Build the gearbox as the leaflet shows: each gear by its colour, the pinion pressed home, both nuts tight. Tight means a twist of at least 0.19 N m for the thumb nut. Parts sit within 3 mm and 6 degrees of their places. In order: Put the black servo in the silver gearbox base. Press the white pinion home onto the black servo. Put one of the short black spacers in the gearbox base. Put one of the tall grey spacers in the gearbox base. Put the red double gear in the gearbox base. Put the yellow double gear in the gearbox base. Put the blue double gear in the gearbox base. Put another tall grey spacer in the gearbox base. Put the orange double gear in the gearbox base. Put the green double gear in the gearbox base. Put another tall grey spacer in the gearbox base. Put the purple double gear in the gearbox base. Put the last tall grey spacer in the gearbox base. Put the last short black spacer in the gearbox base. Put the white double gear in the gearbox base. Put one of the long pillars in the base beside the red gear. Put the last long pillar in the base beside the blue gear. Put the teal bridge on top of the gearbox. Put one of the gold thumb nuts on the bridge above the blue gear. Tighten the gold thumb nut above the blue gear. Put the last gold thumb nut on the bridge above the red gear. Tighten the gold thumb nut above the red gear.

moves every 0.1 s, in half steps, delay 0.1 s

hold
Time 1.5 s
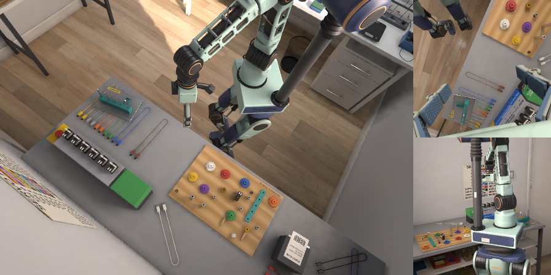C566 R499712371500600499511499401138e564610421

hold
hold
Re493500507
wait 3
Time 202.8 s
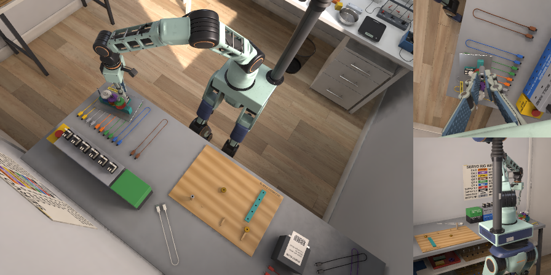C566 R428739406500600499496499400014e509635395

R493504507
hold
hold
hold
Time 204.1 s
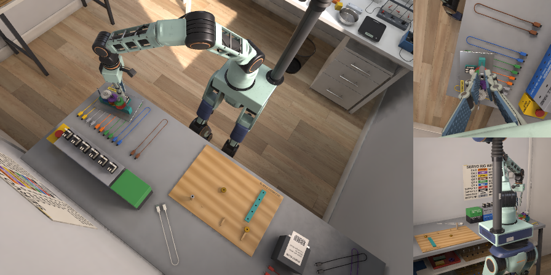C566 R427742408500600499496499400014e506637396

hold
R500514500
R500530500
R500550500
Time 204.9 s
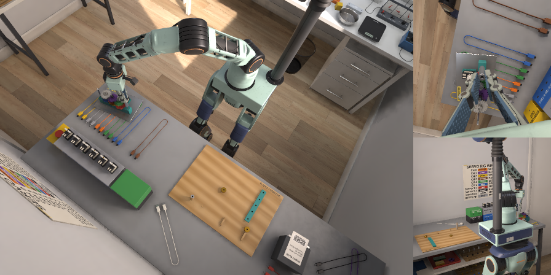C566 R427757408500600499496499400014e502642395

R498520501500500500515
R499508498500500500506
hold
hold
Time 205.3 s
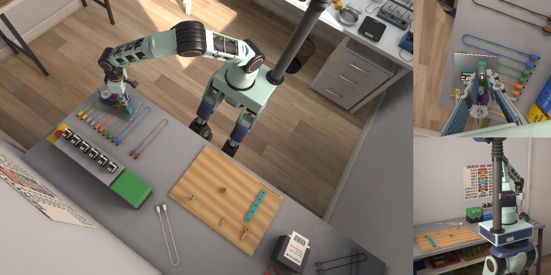C566 R426761408500600500496499400020e500645394

hold
hold
R501486502
R502470499
R511452485e527476490
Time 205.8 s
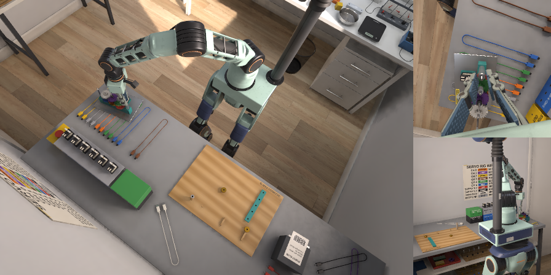C566 R427760408500600500496500400020e500644394

R525444467
R549460438
R565482416500500500505
R571496404
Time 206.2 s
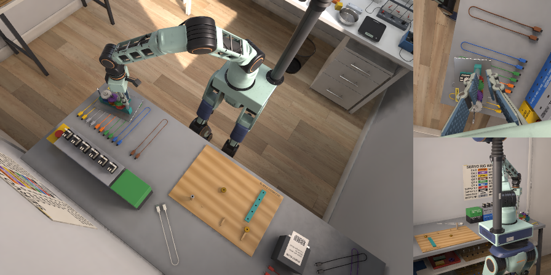C566 R432750400499600499496499400020e509637392

R573500403
R572502406502502499500
R574502404e559490465
R572506406e555494467
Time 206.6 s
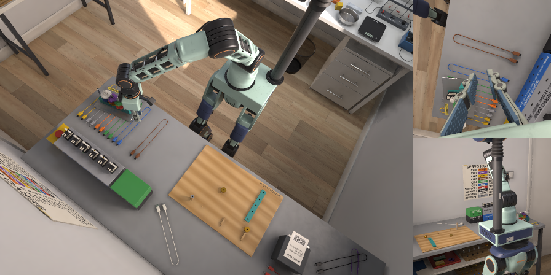C566 R448749379499600500495500400025e523632384

R572508406499500498500e552498470
R572506406e552500472
R574506404e550502474
R574506404e547504473
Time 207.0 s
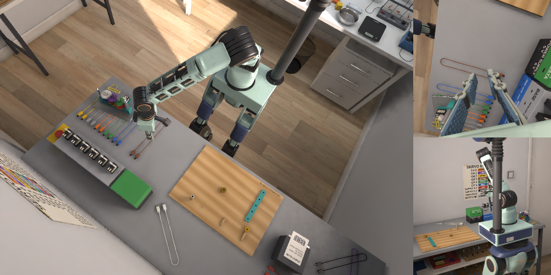C566 R465751358499600500495500400025e535631377

R572508406499502498500e544508473
R571510407e543514471
R570510405
R571510404
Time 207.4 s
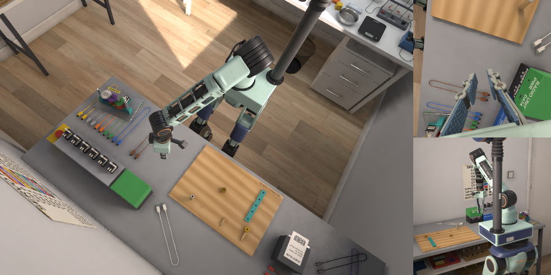C566 R481752337500600500494500400025e546633371

R572514406
R571516404
R568520406
R562524415
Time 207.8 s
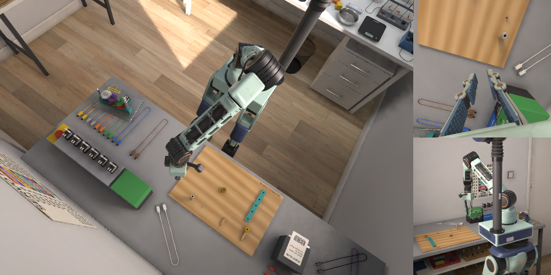C566 R496755316500600500494500400025e554639364

R553528430498502501500
R540532446
R529532462e514532478
R516526478e508522484
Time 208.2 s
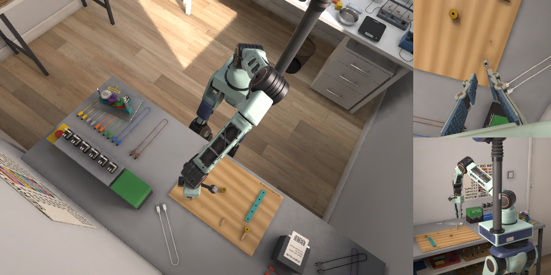C566 R508761300499600500493500400025e559647357

R507518493e503510493
R502510499
R500504500
hold
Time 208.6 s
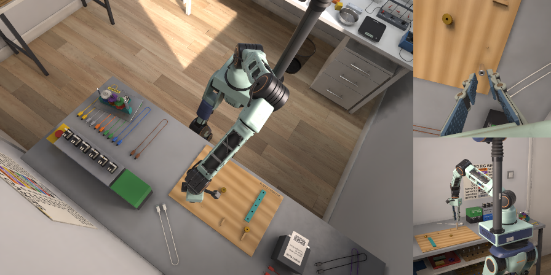C566 R511766297499600500493500400025e560651355

hold
R500510500
R501520502
R501524502
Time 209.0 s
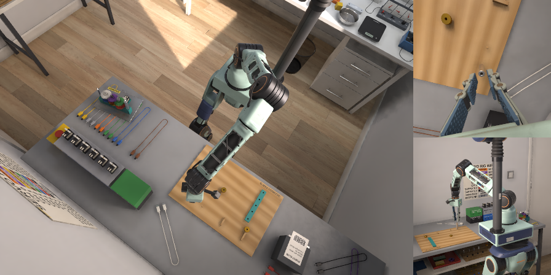C566 R511767297499600499493499400025e560651354

R500520503
R498514501
R500508500
hold
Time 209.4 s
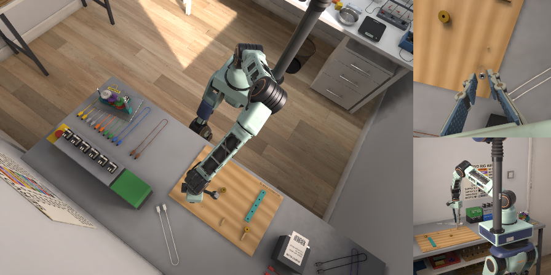C566 R511771298499600499493499400025e560653353

hold
R500500500500500500484
hold
hold
hold
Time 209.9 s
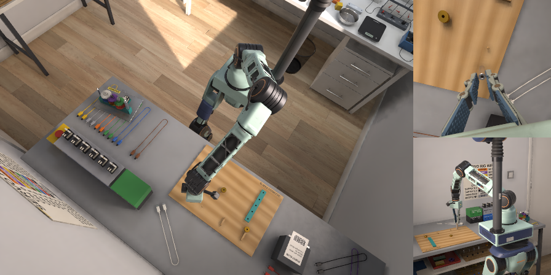C566 R511771298499600499493499400015e560653353

hold
hold
R500452500
R500412500
R500432503
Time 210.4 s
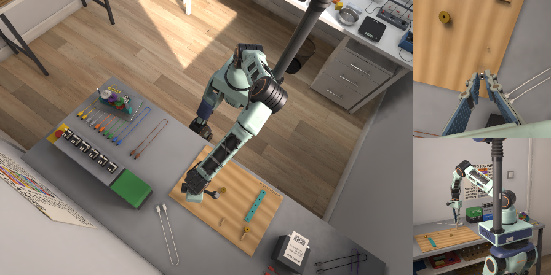C566 R511767297499600499493499400014e560651354

hold
R499502498502500499500
hold
R498496501
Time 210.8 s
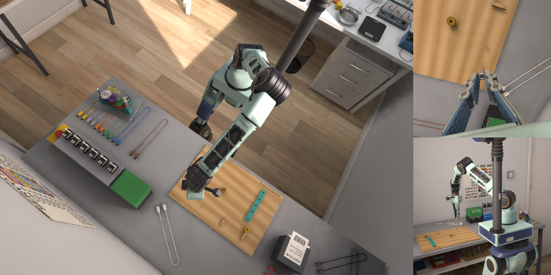C566 R511759298500600500493500400014e561647357

R495488506
R485478516
R462468540
R441464565
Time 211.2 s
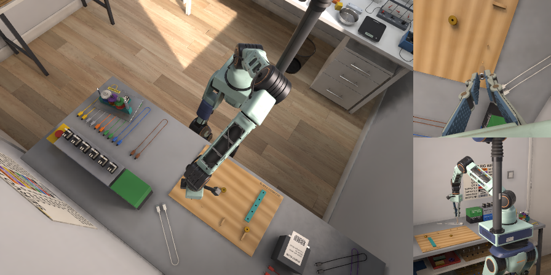C566 R509756299499600499493499400014e560645358

R425466581e471464531
R417474587e467470529
R414480589e458476528
R414482589e456480527
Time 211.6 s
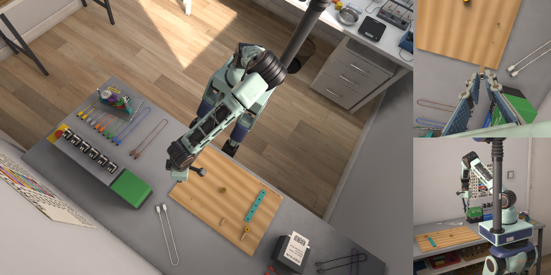C566 R494749316500600499493499400014e554637365

R416484588500498500500e456484527
R416488588
R414488592
R414488589503500500500
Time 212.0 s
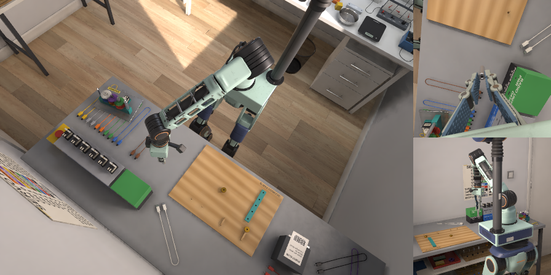C566 R475746335500600499494499400014e543633371

R414488589
R412490591
R414490589
R413490588
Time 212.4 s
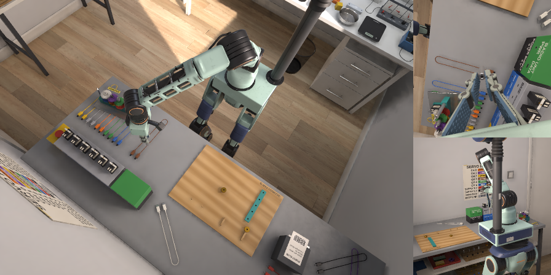C566 R456743356500600500494500400014e531633377

R414492589e440516523
R414492592500498503500e439520525
R412492591
R412490591
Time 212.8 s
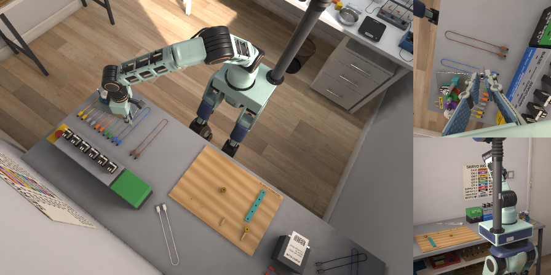C566 R436741376500600499495499400014e517637383

R412490593
R414492592
R414494592
R417496590500498500500
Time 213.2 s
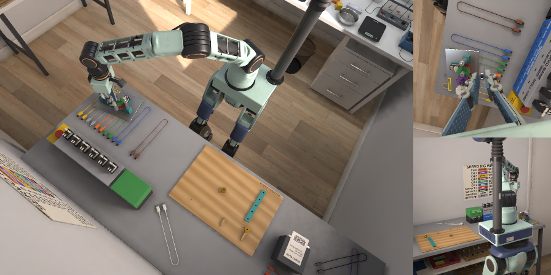C566 R417739396500600499495499400014e501644393

R421496585
R430498573
R443500558
R454500546
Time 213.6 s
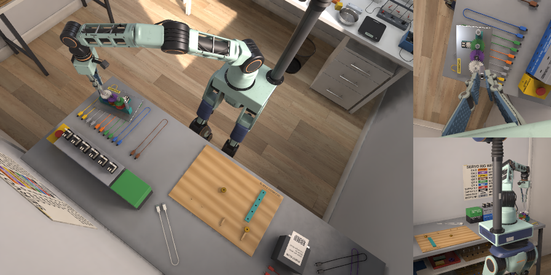C566 R400739415501600500496500400014e486657407

R468502531
R483506517
R492504506
hold
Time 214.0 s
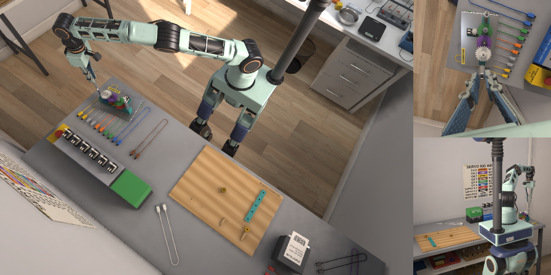C566 R393739422500600499496499400014e480665415

R500500500
hold
hold
R500502500
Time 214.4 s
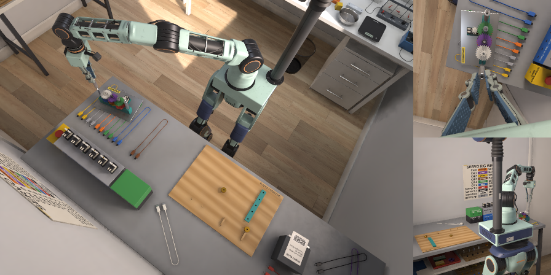C566 R392739422500600499496499400014e480665415

R499506498
R499508498
R499508498
R500508500
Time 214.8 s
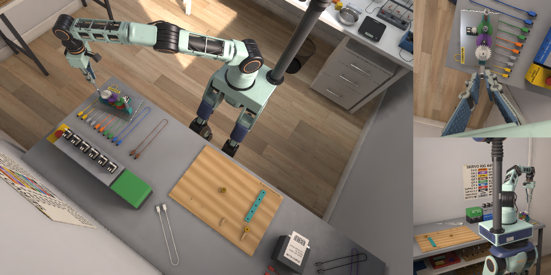C566 R392741422500600500496500400014e480666415

R500510500
hold
hold
hold
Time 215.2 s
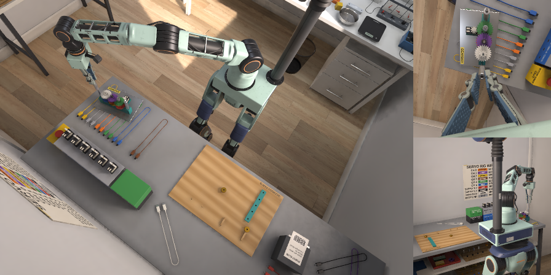C566 R392742422500600499496499400014e480666415

R500514500
R500530500
R500552500e496518488
R499564498e495526486
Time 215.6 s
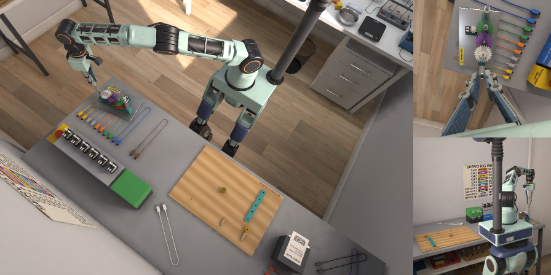C566 R392747422500600499496499400014e479667414

R499564498
R500550500
R500534500
R500520500500500500514
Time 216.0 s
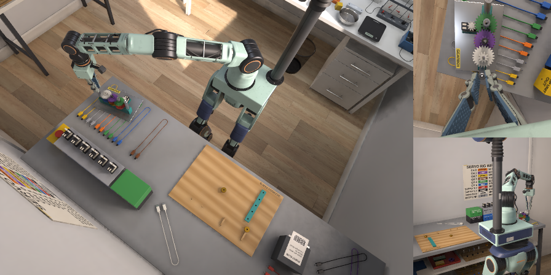C566 R392759422500600499496499400014e478673412

R500510500500500500506
hold
hold
hold
hold
